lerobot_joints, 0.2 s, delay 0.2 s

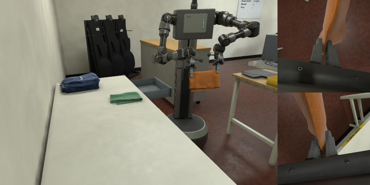R joints 20 12 -41 107 -10 -92 -38, 530 -108 980, 53 -3 -85, 85 1 53, 9. L joints 78 24 -109 113 -55 -50 76, 516 105 1005, 52 -17 -84, -85 -1 -53, 9. Torso joints 926. Base. Camera 2058 -532 1446, -93 -1 -36, 0 100 -2
{"right_j1.pos": 19.9, "right_j2.pos": 12.2, "right_j3.pos": -41.4, "right_j4.pos": 107.4, "right_j5.pos": -9.7, "right_j6.pos": -91.8, "right_j7.pos": -37.9, "right_grip.pos": 9, "left_j1.pos": 78.2, "left_j2.pos": 23.7, "left_j3.pos": -109.3, "left_j4.pos": 113.4, "left_j5.pos": -54.8, "left_j6.pos": -49.8, "left_j7.pos": 76.1, "left_grip.pos": 8, "t1.pos": 925.7, "forward.pos": 0.0, "left.pos": 0.0, "turn_left.pos": 0.0}

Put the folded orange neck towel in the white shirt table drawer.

{"right_j1.pos": 19.7, "right_j2.pos": 12.4, "right_j3.pos": -41.2, "right_j4.pos": 107.6, "right_j5.pos": -9.5, "right_j6.pos": -91.5, "right_j7.pos": -37.6, "right_grip.pos": 4, "left_j1.pos": 78.4, "left_j2.pos": 23.4, "left_j3.pos": -109.4, "left_j4.pos": 113.3, "left_j5.pos": -55.2, "left_j6.pos": -49.8, "left_j7.pos": 75.9, "left_grip.pos": 4, "t1.pos": 925.7, "forward.pos": -0.5, "left.pos": 0.0, "turn_left.pos": -11.1}
